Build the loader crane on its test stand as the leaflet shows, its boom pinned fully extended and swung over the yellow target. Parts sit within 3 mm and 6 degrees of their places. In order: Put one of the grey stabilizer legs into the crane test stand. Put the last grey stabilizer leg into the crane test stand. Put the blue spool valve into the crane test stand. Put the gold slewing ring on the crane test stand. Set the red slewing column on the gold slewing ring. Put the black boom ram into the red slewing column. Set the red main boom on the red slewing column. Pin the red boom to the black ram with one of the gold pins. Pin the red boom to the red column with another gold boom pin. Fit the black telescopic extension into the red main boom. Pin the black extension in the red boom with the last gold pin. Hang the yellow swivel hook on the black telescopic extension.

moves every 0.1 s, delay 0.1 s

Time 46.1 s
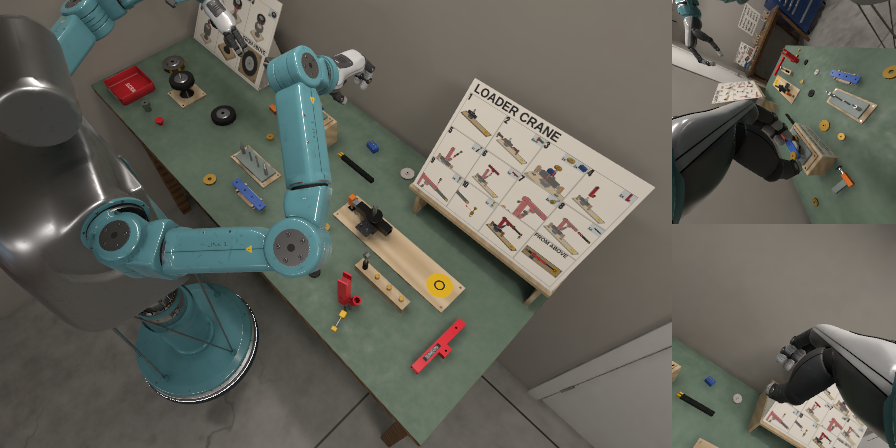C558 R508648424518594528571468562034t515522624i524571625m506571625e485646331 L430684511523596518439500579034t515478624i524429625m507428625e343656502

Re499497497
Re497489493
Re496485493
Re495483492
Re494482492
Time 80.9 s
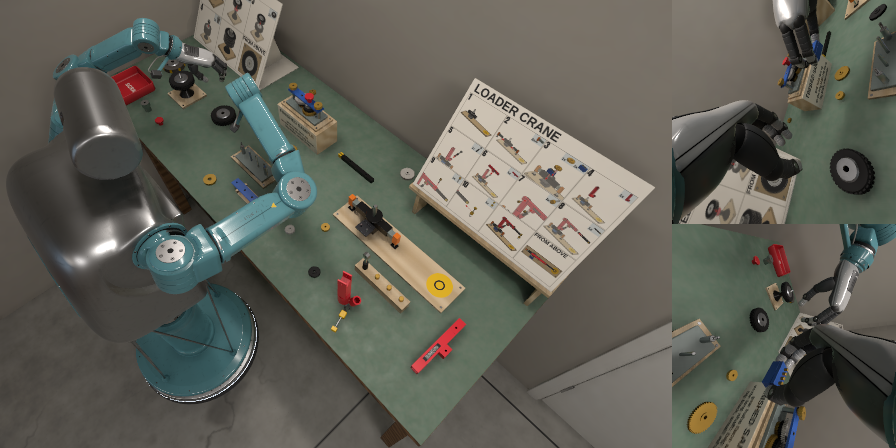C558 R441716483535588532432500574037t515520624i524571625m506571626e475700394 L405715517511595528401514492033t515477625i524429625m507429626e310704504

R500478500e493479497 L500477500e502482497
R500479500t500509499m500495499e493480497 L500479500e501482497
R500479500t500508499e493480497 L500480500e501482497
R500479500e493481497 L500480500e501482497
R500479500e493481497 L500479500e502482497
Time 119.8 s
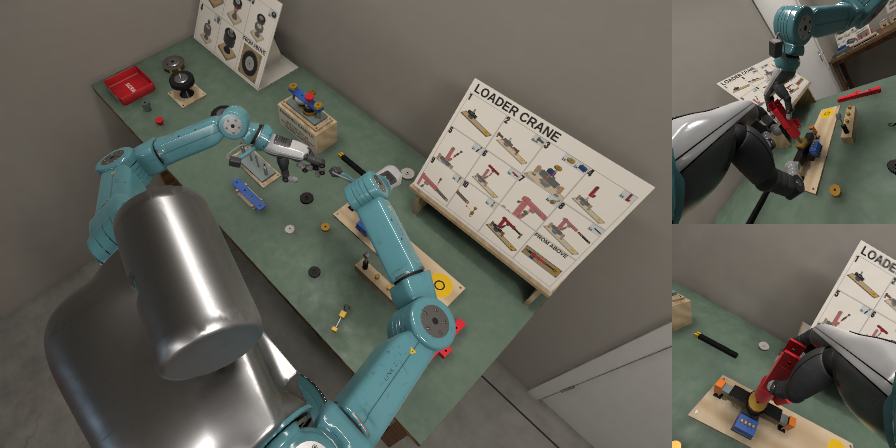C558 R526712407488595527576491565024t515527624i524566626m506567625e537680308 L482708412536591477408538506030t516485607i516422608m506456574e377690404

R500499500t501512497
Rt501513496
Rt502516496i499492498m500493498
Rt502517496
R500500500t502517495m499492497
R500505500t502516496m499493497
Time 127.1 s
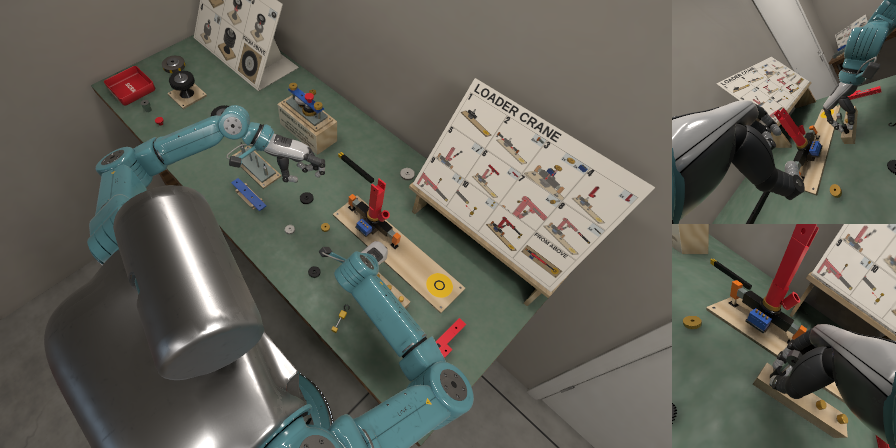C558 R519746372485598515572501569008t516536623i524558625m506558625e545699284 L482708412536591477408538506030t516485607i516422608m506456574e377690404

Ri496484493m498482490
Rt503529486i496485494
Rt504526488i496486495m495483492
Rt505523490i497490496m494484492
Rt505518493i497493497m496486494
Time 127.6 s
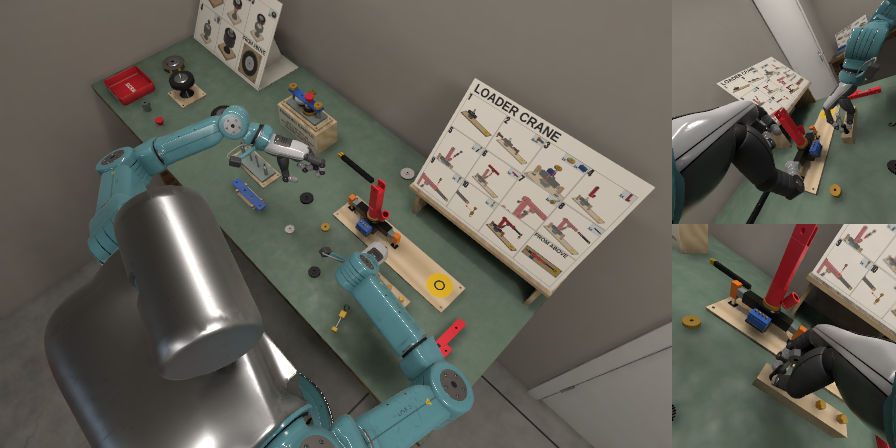C558 R519746372485598515572500569005t514537623i525556624m510560626e545699284 L482708412536591477408538506030t516485607i516422608m506456574e377690404

Rt505514495i498494498m499489495
Rt504512496i498494498
Rt503512496
Rt502512496
R500495500t501513495
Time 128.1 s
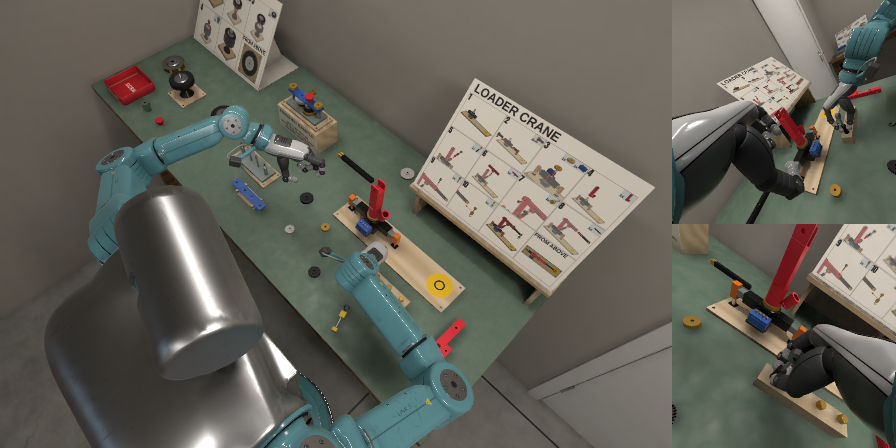C558 R519746372485598515572500569006t516537623i524558625m506558625e545699284 L482708412536591477408538506030t516485607i516422608m506456574e377690404

R500487500t501515495i498493497m500490495
R500480500t501516494i498492497m500489495
R499476500t502517494e505488504
R503473504501500501500t502518493i498491497m499488494e506486504
R510468511504500504500e508485502
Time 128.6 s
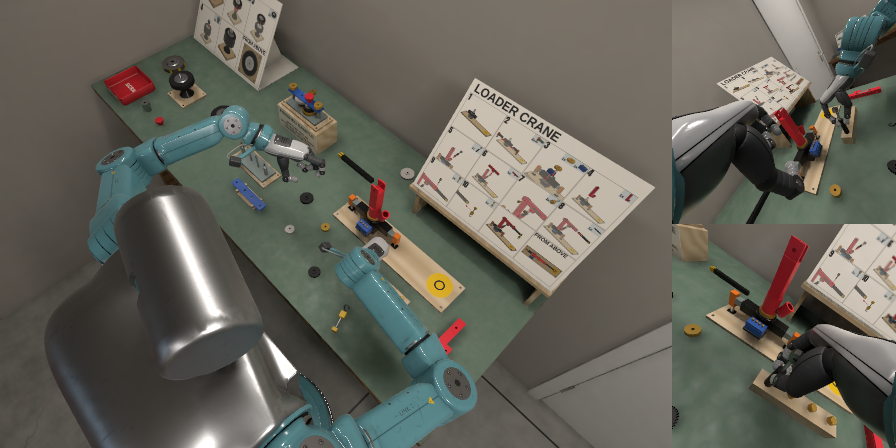C558 R519739372485598515572500569006t516537623i524558625m506558625e547697285 L482708412536591477408538506030t516485607i516422608m506456574e377690404

R517464518507499507500t501516494
R522460524509499509500i498491497m500490495
R526462529511500510500
R529470534512501512500t500515494
R527481534511502511500
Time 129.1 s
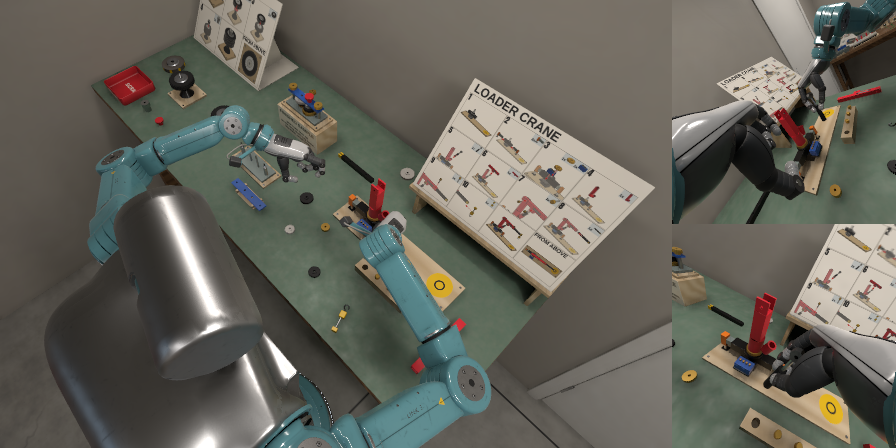C558 R527720382473593527572500570005t517537623i523558625m505557625e550689285 L482708412536591477408538506030t516485607i516422608m506456574e377690404

R521493529509502508500t500514495i499492497m500491496e497498507
R513500520507501505500t500513495
R506502510
Rt499513495i498493497
R500501500
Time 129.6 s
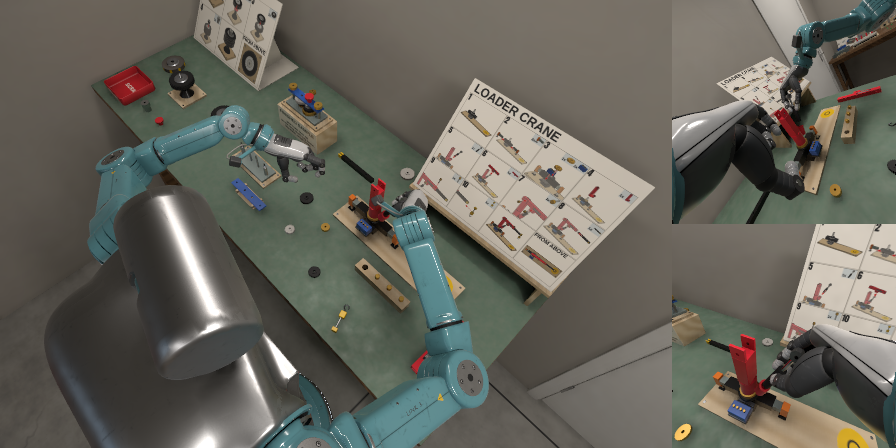C558 R536715395462584539573501569005t516537623i524557625m505557625e549688288 L482708412536591477408538506030t516485607i516422608m506456574e377690404

R500501500
Rt500515494i499492497m500491495
Rt500517494m500490495
Ri498491497
R499501500502498498500
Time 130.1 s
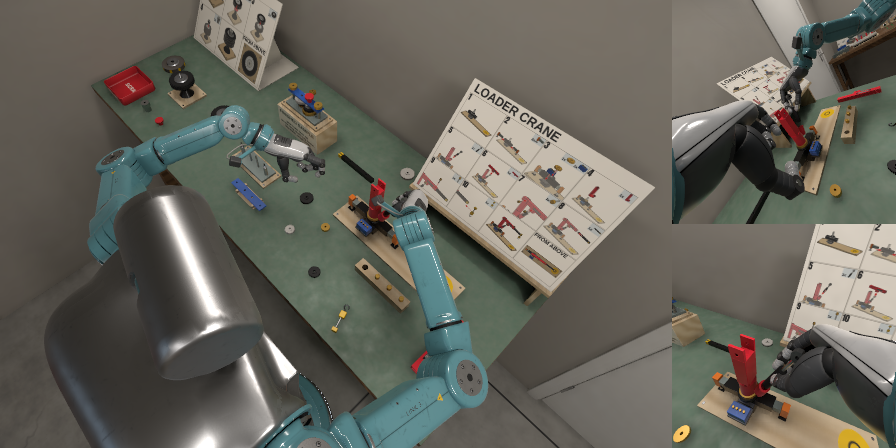C558 R536715396462584540573500569005t516537623i524557625m505557625e549689288 L482708412536591477408538506030t516485607i516422608m506456574e377690404

R498502500503496495500i498492497
R498504500504494493500t499515494
R498504501504494492500t499514495i499493497m500491495
R499504501504495493500t499513495
R499503501503496495500
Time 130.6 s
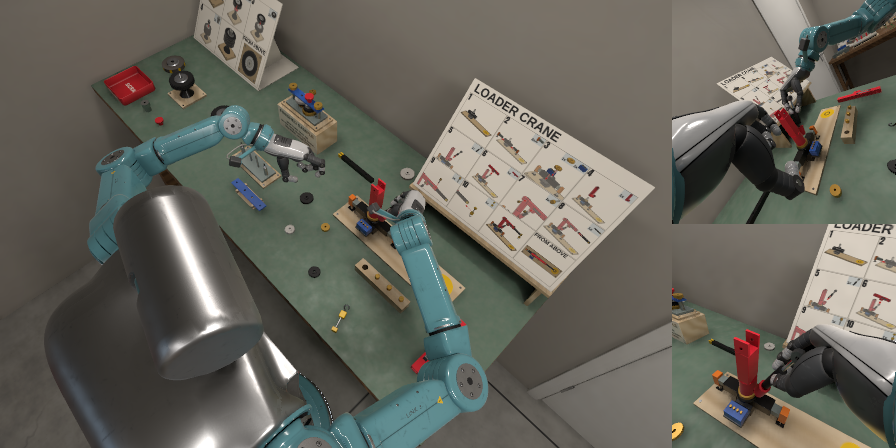C558 R536717396467585541567490573005t516537623i524557625m505557625e549690287 L482708412536591477408538506030t516485607i516422608m506456574e377690404

hold
R500500500501499499500t499515495m500490495
Rt500517493i498492497
Rm500489494
hold
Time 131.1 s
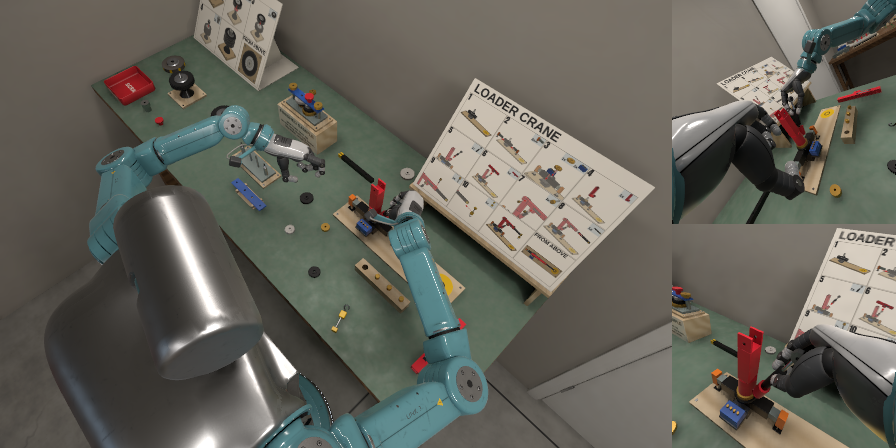C558 R536718396469585543564485576005t515537623i524557625m505557625e550691286 L482708412536591477408538506030t516485607i516422608m506456574e377690404

hold
R499502501499499499500t500518493i498491497
R498504501498499499500m500488494
R498504502
R499504502
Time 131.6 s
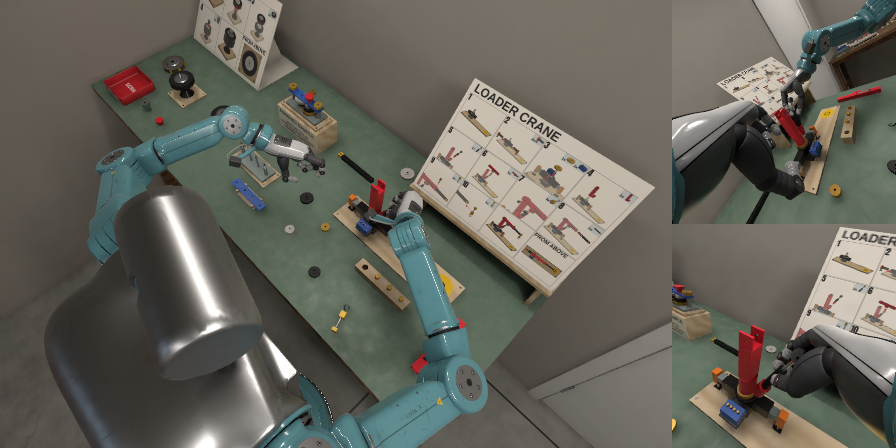C558 R535718396470586541563485576005t515537623i524557625m506557625e549691286 L482708412536591477408538506030t516485607i516422608m506456574e377690404

R499504501t500516494i498492497m499489494
R499505501t500515494i498493497
R499505501t500514495
R499505501i498494498m500490495
Rt500517493i498493497m500489494
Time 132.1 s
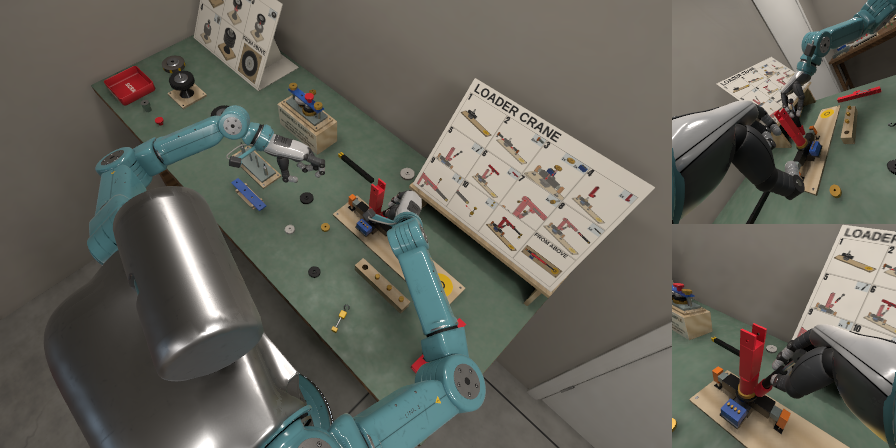C558 R535719397470586542563485576005t515537623i524557624m506557625e549691287 L482708412536591477408538506030t516485607i516422608m506456574e377690404

Rt500519493i498492497m499488494
hold
Rt501521492i498491496m499487493
Ri498490496
R499503500t501520492
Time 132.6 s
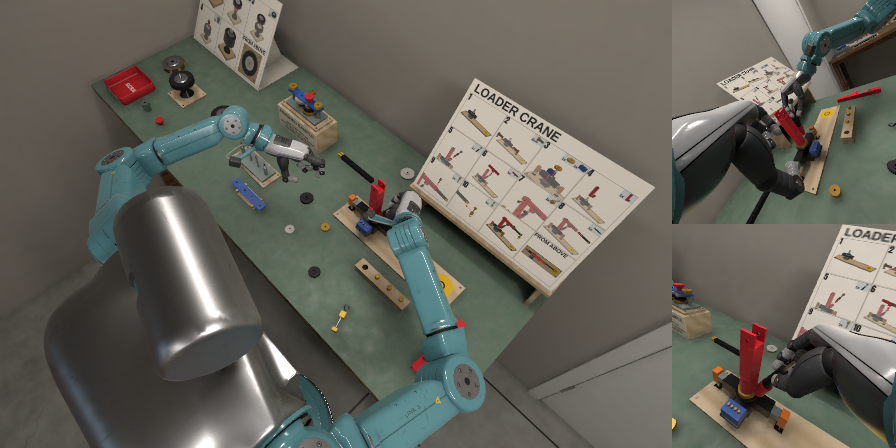C558 R535719397470586542563485576004t515538623i524557624m505557625e549691287 L482708412536591477408538506030t516485607i516422608m506456574e377690404

R500501500t501519492
R501499500
R501497499t501519493i497492497
R501496499
hold
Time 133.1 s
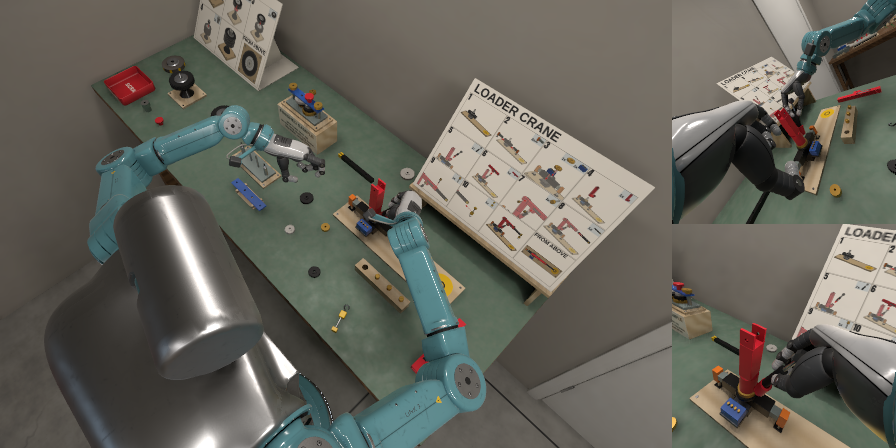C558 R535719397470586541563486576004t515538623i525556624m505557625e549691287 L482708412536591477408538506030t516485607i516422608m506456574e377690404

Rt501517493m500488494
Rt501516494i498492497m500489494
Rt500515494
hold
Rt500514495
